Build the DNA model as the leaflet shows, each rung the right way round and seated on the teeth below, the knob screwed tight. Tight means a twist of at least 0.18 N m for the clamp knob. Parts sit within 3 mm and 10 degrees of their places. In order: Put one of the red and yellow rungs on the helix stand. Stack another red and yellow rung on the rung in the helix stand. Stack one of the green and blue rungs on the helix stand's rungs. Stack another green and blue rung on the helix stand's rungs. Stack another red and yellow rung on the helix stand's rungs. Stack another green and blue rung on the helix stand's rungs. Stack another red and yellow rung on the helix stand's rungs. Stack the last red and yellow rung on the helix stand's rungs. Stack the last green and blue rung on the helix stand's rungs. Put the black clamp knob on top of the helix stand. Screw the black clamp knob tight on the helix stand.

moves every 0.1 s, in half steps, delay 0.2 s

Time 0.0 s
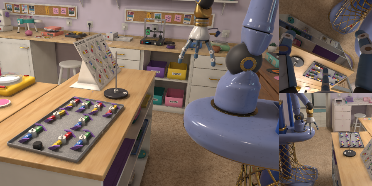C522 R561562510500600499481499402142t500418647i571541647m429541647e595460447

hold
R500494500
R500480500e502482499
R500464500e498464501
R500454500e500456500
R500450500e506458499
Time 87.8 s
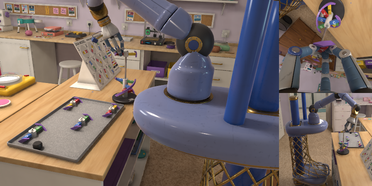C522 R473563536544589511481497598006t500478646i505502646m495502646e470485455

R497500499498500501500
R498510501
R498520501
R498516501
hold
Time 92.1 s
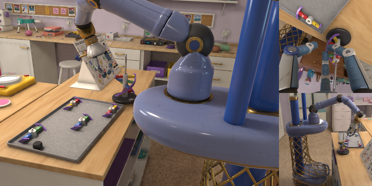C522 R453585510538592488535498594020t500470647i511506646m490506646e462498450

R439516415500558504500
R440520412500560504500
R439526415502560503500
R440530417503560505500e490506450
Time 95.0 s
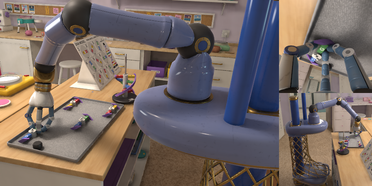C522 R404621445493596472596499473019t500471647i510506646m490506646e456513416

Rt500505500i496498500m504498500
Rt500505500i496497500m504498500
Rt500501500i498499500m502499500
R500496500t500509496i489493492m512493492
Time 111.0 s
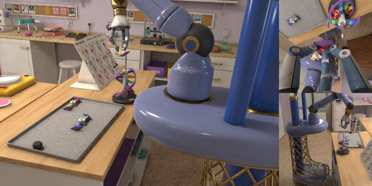C522 R478555527508594467598499520006t500478646i505502646m495502647e478485470

R524506551500532500500
R517516538500512500500
R509522523501502502500t500520490i475486480m526485478
R506526510t500515493i480489485m521488484
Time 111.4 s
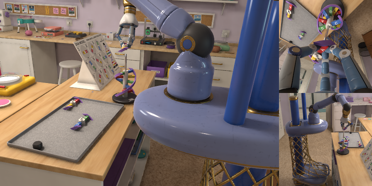C522 R483555539498594465599499489006t500478646i505502646m495502647e484490481

R502518503
R500506500
hold
hold
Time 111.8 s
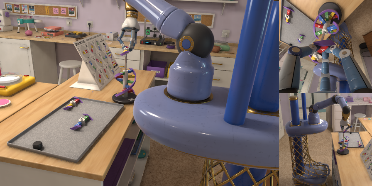C522 R484559541497594465599499489006t500478646i505502646m495502647e484492483

R498506501496500498500
R499512503494500497500
hold
hold
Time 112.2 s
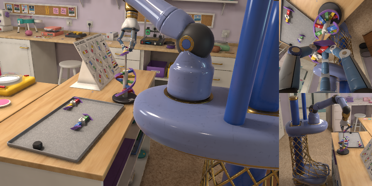C522 R484560541498593463599498489006t500478646i505502646m495502647e485494484

hold
hold
R499508498
R499516498
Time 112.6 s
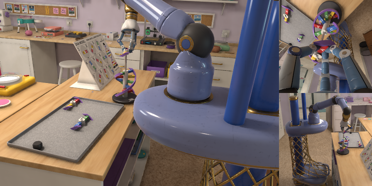C522 R484561541498593462599498489006t500478646i505502646m495502647e485494484

hold
hold
R500500500
hold
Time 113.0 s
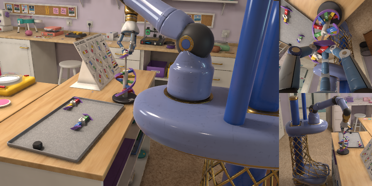C522 R484563541498593462599498489006t500478646i505502646m495502647e484495484

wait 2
R499502503
R499514503
R501522502
R501516502t500518492i477488483m524487481
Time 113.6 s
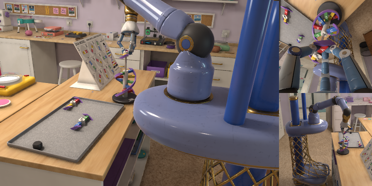C522 R483564541498593462599498489006t500478646i505502646m495502647e484496485

R500504500503500501500t500516493i480489485m522488484
R500500500t500517493i479488484m523487483
Rt500516493i480489485m522488484
R501500502
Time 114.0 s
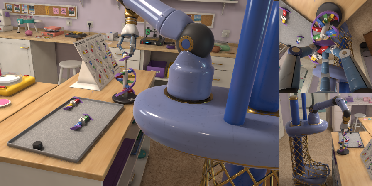C522 R484567541498593463599498489006t500478646i505502646m495502647e484496484

Rt500517492i479488484m523487482
R500514500t500520490i475486480m527485478
R499538498t500522489i473485477m529484475e490520503
R497552499t500520490i475486480m526485478e489528504
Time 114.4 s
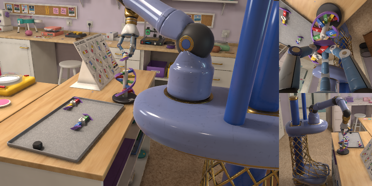C522 R484567541498593463599498489006t500478646i505502646m495502647e484496484

R500552500t500516493i480489485m521488484e491526505
R503544501
R501530502
R502518499500506500500
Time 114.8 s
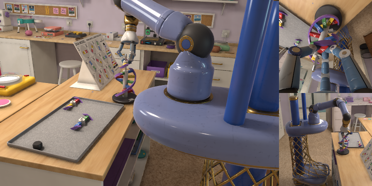C522 R484579541498593463599498489006t500478646i505502646m495502647e482502486

R503510498500514500500
R503504498501514502500
R502500499503508501500
hold
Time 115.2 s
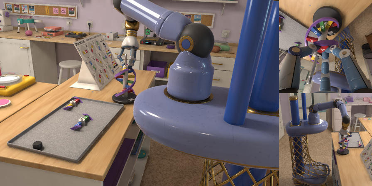C522 R484582541495593463598498483006t500478646i505502646m495502647e482502486

hold
Rt500488500i505504501m494504500
Rt500489499
Rt500491498m495503500
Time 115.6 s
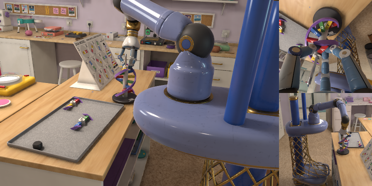C522 R484582541494593464598498481006t500478646i505502646m495502647e482502485

Rt500494499
Rt500500501
Rt500502502
hold
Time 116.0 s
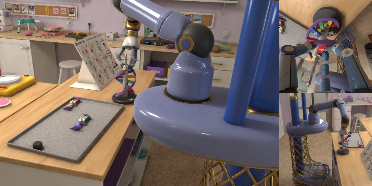C522 R484582541494593464598498481022t500466645i510506647m490505647e482502485

hold
Rt500501500
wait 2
R500478500
R497456506
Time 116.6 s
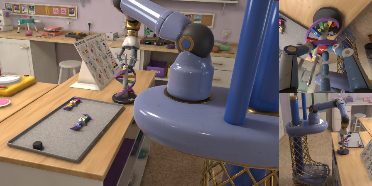C522 R484582541494593464598498481020t500469646i510506647m490505647e482502485

R479454531
R457466553
R433488532500502500500
R418510494
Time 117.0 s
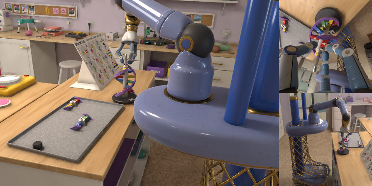C522 R481573546495593465598498481020t500469646i510506647m490505647e486503490

R412522463503504501500e458512467
R416530447503504501500
R422536441503504501500
R427540445504504500500
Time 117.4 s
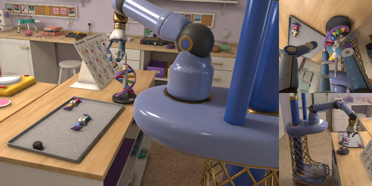C522 R463576543494594465598498479020t500469646i510506647m490505647e479505484

R424542444504504500500
R422544445503504501500
R429546449503504501500
R431550448503504501500e468524456
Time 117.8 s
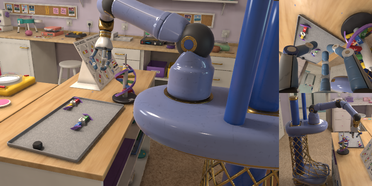C522 R446585530494594468597498476020t500469646i510506647m490505647e470507474

R436554449503504501500
R438562453504504500500
R448570458503504501500
R458572467503504501500
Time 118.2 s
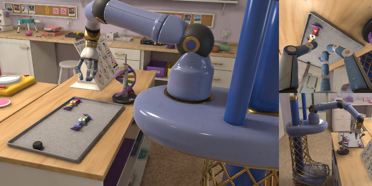C522 R431597519493595470596498473020t500469646i510506647m490505647e464513466

R477562481
R492546493501500502500
R500524500
hold
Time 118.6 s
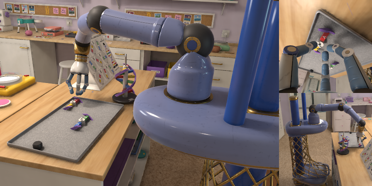C522 R423612513493596471596498471020t500469646i510506647m490505647e462521464

hold
hold
R501514502
R501530502
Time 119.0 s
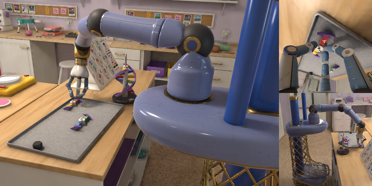C522 R423614513492596471596499471020t500469646i510506647m490505647e462521464

R501532502e501524502
R501526502501502502500e498522497
R500516500e499512498
hold
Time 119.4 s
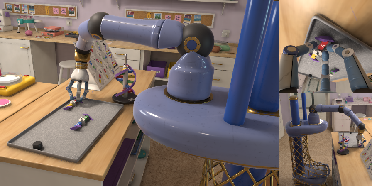C522 R424619513492596471596499471020t500469646i510506647m490505647e462526465

Ri501500500
hold
Rt500502500i498498500m503499500
Rt500505500i496497500m505498500
hold
Rt500505500i495497500m505497500
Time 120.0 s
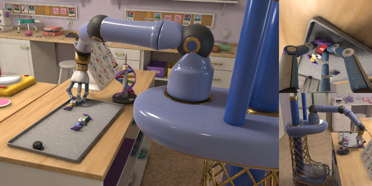C522 R424621513492596472595500470018t500470646i509506647m491505647e462527465

Rt500505500
Rt500505500
R500496500t500504498i492496495m508496495
R500482500t500513494i482490486m519490486
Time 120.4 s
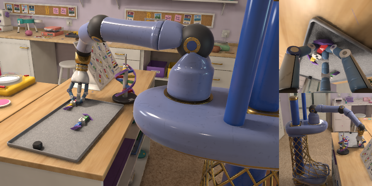C522 R424621513491596472595500470010t500476647i507503648m493503648e462527465

R500462500t500521489i473485476m528484476
R502448499t500516492i478488482m523488482
R502446499t500515493i479489485m522489484
R502466499
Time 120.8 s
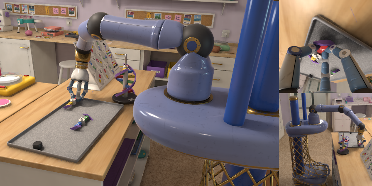C522 R423615513491596472595500470006t500477646i505502646m495502647e462521464

hold
hold
hold
R512480505500498500500
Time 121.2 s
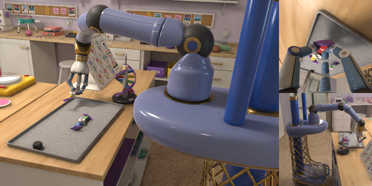C522 R424609513491596472595500470006t500477646i505502646m495502647e462518463

R525456511500494500500
R539436519499486498500
R544424525497478499500t500516493i477488483m523488483e513464515
R551418528497472499500t500519492i475487481m525486480e515464514
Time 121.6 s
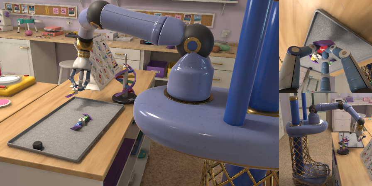C522 R430598516494596471597500478006t500477646i505502646m495502647e463513463

R553418527497470499500t500521490i473485477m528485477
R552416526496468498500t500522489i472485476m529484475
R553410527496468498500
R550414527496468498500
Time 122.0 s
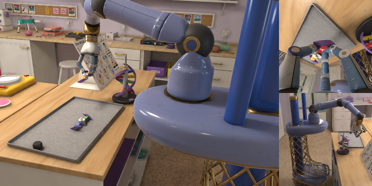C522 R442580522501595469600499501006t500478646i505502646m495502646e467504467

R551416528496468498500
R557422532496468498500
R563432533496470498500e525486523
R572444537496470498500
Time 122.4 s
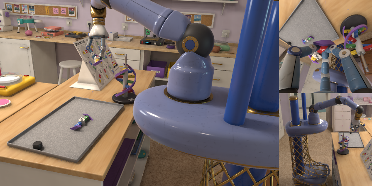C522 R454562529509594468597499524006t500478646i505502646m495502646e473496472

R581458541496468498500
R582474543499474498500
R576488539499482498500
R557504527499490498500
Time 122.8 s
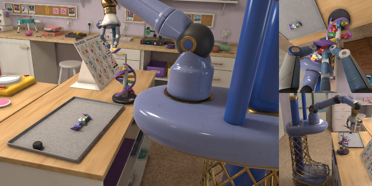C522 R470554537516594470591499543006t500478646i505502646m495502646e479493478

R536516518t500519491i474486479m526486479
R518524511t500515494i479489485m521489485
R507526505m521489484
R503516501
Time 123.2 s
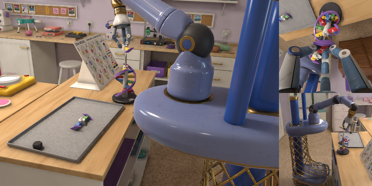C522 R479557542518594470589498546006t500478646i505502646m495502647e482495481

R502506499t500515493
hold
hold
R499506503498500501500
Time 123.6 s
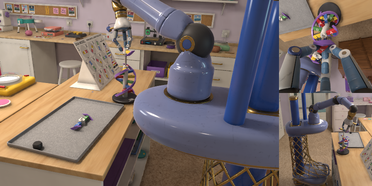C522 R479559542518594470589498546006t500477646i505502646m495502647e481495481

R500514504496500500500
hold
hold
hold
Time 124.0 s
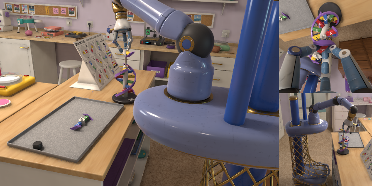C522 R480561542518593468589499546006t500477646i505502646m495502647e482497483

R500500500
hold
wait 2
R500502500
R500508500
